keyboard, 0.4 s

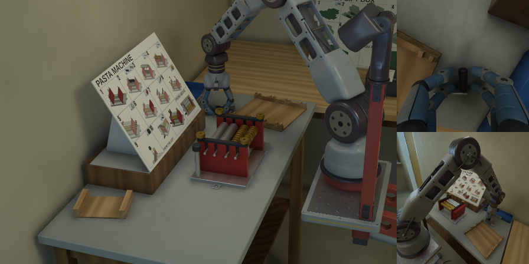R 25 960 2006, -1 100 1, -100 -1 4, 29, tips 18 -22 147, 18 22 147, -18 22 147, -18 -23 147. Base. Camera 976, -2 46 89, 100 5 0

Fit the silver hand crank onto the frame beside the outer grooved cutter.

> x15 thumb 0 7 0 index 0 -8 0 middle 0 -7 0 ring 0 7 0
